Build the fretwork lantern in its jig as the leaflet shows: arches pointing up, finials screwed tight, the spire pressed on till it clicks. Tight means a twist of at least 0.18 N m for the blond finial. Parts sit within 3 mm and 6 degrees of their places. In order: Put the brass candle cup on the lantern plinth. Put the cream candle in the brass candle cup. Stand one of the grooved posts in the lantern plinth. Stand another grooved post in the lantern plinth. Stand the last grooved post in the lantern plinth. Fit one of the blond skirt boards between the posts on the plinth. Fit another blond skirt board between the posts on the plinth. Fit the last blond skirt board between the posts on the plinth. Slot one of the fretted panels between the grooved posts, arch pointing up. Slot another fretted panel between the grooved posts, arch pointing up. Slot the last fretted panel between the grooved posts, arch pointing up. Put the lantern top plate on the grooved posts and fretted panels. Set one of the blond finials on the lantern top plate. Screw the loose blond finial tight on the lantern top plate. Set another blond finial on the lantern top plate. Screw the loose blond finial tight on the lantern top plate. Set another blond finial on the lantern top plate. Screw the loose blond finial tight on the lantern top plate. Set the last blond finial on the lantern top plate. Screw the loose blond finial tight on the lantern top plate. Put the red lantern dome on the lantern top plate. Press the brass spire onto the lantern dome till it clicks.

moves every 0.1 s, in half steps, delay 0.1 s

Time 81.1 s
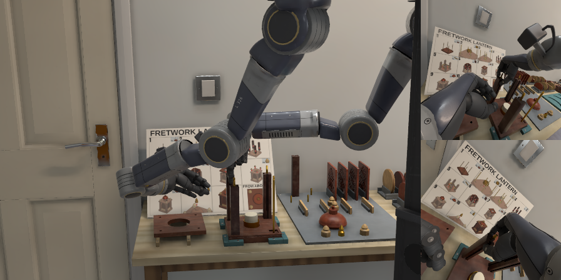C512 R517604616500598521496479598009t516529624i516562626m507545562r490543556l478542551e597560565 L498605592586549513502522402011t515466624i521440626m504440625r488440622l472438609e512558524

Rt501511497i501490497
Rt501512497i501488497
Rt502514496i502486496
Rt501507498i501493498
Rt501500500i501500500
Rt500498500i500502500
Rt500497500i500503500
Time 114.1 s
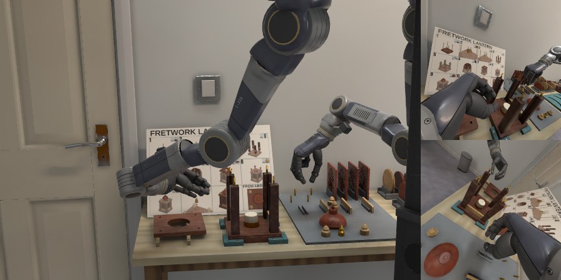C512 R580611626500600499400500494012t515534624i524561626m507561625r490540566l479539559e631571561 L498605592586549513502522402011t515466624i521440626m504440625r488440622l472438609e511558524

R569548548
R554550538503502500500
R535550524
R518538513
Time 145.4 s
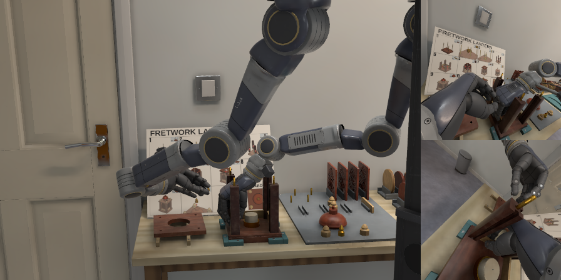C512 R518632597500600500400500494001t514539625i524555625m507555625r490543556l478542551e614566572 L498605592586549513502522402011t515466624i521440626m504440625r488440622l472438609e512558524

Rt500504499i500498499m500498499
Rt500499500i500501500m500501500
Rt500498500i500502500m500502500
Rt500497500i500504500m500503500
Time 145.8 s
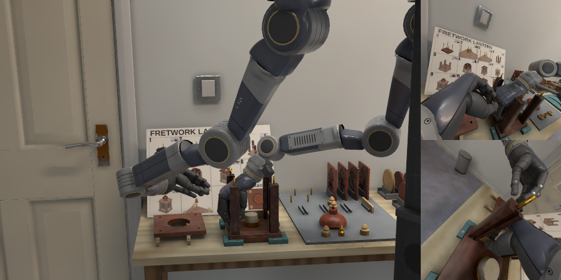C512 R518632598500600500400500494004t515537625i524556625m507557625r490543556l478542551e614566572 L498605592586549513502522402011t515466624i521440626m504440625r488440622l472438609e512558524

Rt500497500i500504500m500504500
Rt500496500i500502500m500502500r500500501l500500501
Rm500501500r500500503l500498504
Rr500499503l500499503
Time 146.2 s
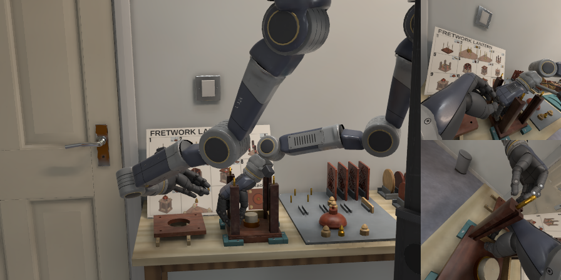C512 R518632598500600500400500494011t514534625i524560625m507560625r490543557l478542551e614567572 L498605592586549513502522402011t515466624i521440626m504440625r488440622l472438609e512558524

Rr500498506l501498505
R503494500t501500499r500499504l500500503
R503470500r500500504l500500503
R503442500r500500502l500500502
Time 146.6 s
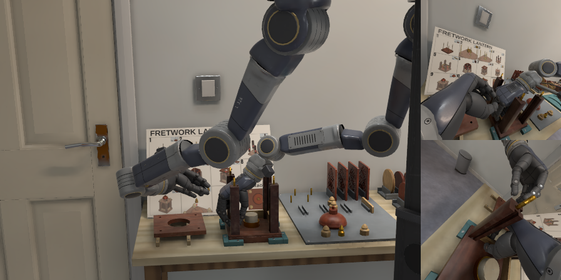C512 R518631598500600500400500494012t515533624i524560625m507560625r490541562l478540557e614567572 L498605592586549513502522402011t515466624i521440626m504440625r488440622l472438609e512558524

R503414497r500500502
R504396495r500500502l501500501
R504388498l501500501
R504394501r500499501
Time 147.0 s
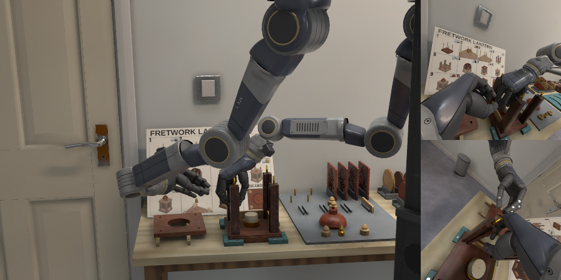C512 R518611597500600501400500494012t515533624i524560625m507560625r490541565l478540558e615567572 L498605592586549513502522402011t515466624i521440626m504440625r488440622l472438609e512558524

R507414501r500499501l500499501
R516438503
R537464505
R563486509
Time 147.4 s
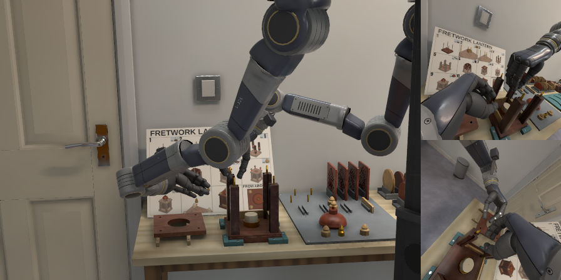C512 R520595598500600501400500494012t515533624i524560625m507560625r490540566l478539560e615567573 L498605592586549513502522402011t515466624i521440626m504440625r488440622l472438609e512558524

R586506513
R602518513
R607524512
R607528512
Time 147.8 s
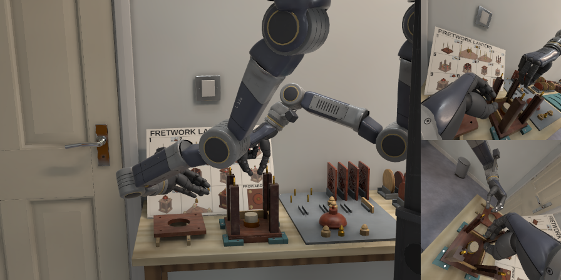C512 R540596601500600501400500494012t515533624i524560625m507560625r490540566l478539560e628571563 L498605592586549513502522402011t515466624i521440626m504440625r488440622l472438609e512558524

R609532516
R609532519
R606530524
R602528528
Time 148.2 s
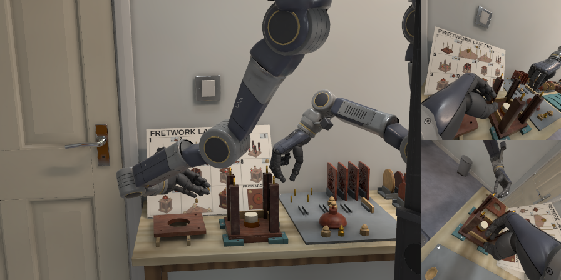C512 R563603604499600501400499494012t515533624i524560625m507560625r490540566l478539560e637571551 L498605592586549513502522402011t515466624i521440626m504440625r488440622l472438609e512558524

R598526536
R597526540
R596528544
R595530549
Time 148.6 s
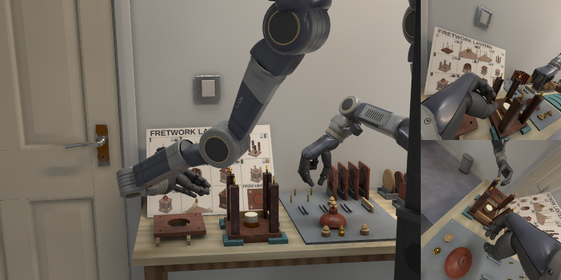C512 R584609613499600500400499494012t515533624i524560625m507560625r490540566l478539560e636571548 L498605592586549513502522402011t515466624i521440626m504440625r488440622l472438609e511558524

R595528552
R594526553
R594528553
R593530555
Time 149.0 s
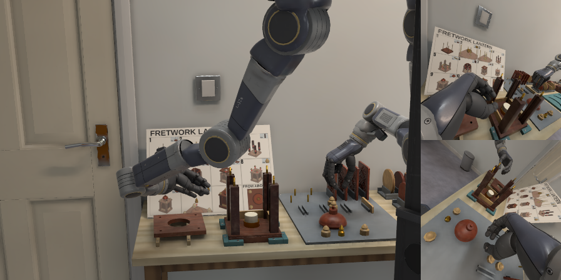C512 R605615624499600500400499494012t515533624i524560625m507560625r490540566l478539560e633571556 L498605592586549513502522402011t515466624i521440626m504440625r488440622l472438609e512558524

R590530555
R585530554
R569530542
R549528528
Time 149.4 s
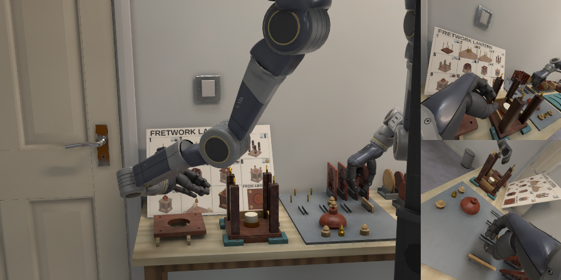C512 R623622636499600500400499494012t515533624i524560625m507560625r490540566l478539560e632570570 L498605592586549513502522402011t515466624i521440626m504440625r488440622l472438609e512558524

R525518513
hold
hold
R500498497
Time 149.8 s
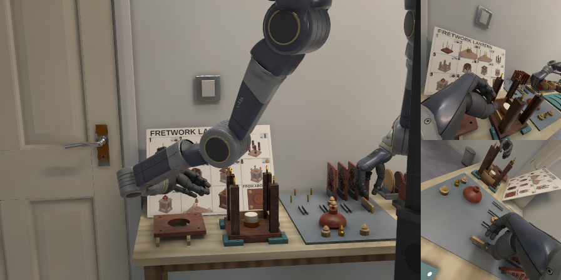C512 R628626639500600500400500494012t515533624i524560625m507560625r490540566l478539560e633569573 L498605592586549513502522402011t515466624i521440626m504440625r488440622l472438609e512558524

hold
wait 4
R498500499
hold
hold
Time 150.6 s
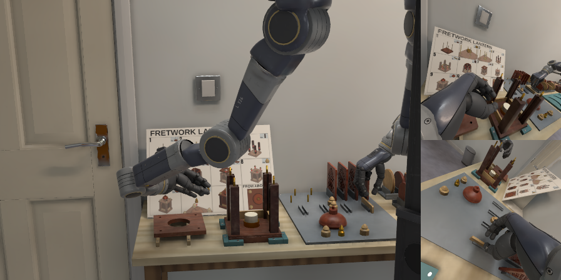C512 R628626639500600500400500494012t515533624i524560625m507560625r490540566l478539560e633569573 L498605592586549513502522402011t515466624i521440626m504440625r488440622l472438609e512558524

hold
R501512496t500497500i500504500m499504500
R502526494499502502500
R504532495i500503501
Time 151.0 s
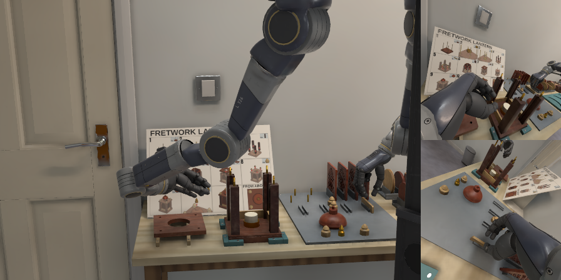C512 R628629638500600500400500495017t515531624i524563625m506563625r490540566l478539560e633569573 L498605592586549513502522402011t515466624i521440626m504440625r488440622l472438609e512558524

R503530497
R503526497
R503522497
R501512498
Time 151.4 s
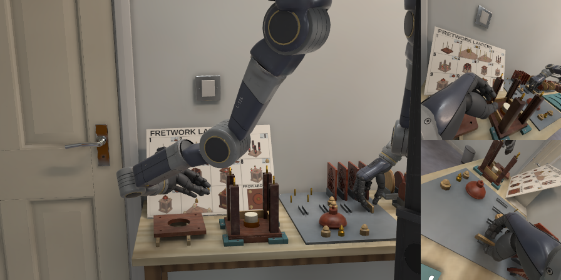C512 R628635638499600500400499495018t515530624i524564626m506564625r490540566l478539560e633569574 L498605592586549513502522402011t515466624i521440626m504440625r488440622l472438609e512558524

hold
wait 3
Rt500504501i500494500m500496501
hold
Rt500504500i500493499m500495500
